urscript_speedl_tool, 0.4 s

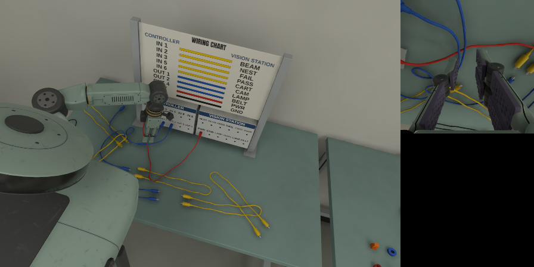R -115 956 801, -17 99 -4, 21 0 -98, 24. Base. Camera 1041, 9 75 66, 99 -12 0

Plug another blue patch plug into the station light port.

speedl(in_tool([-0.076, 0.028, 0.025, -0.28, 0.00, -1.70]), a=5)
rq_move(203)
set_base([0.000, 0.000, 0.000])
